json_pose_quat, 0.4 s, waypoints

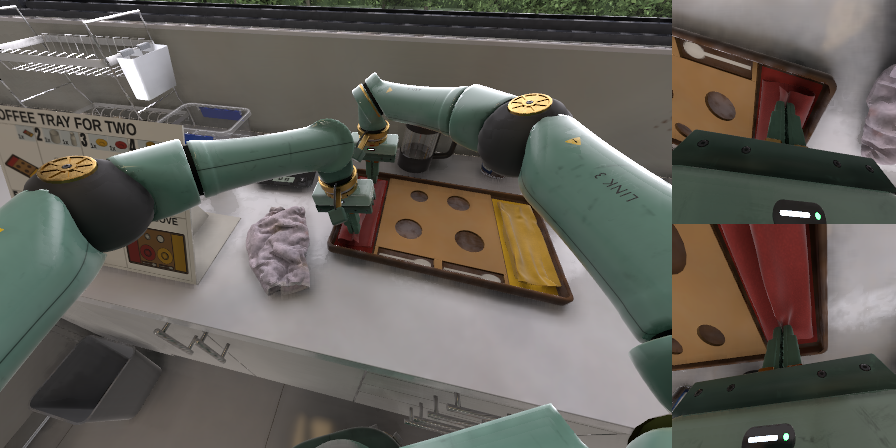R 672 -224 47, 4 -12 -99, 47 88 -8, 2. L 513 -130 44, -3 -25 -97, 46 86 -24, 2. Base. Head -12 48. Camera 172 -17 453, 65 -14 -74, -21 -98 0
{"right": {"position": [0.672, -0.224, 0.047], "rotation": [0.033, 0.242, 0.968, -0.052], "gripper": 0.002}, "left": {"position": [0.513, -0.130, 0.044], "rotation": [0.016, 0.237, 0.963, -0.126], "gripper": 0.002}, "base": [0.000, 0.000, 0.000], "head": [-0.210, 0.838]}

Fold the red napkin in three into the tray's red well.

{"right": {"position": [0.671, -0.225, 0.043], "rotation": [0.029, 0.241, 0.968, -0.061], "gripper": 0.001}, "left": {"position": [0.512, -0.133, 0.042], "rotation": [0.016, 0.237, 0.963, -0.129], "gripper": 0.001}, "head": [-0.207, 0.838]}
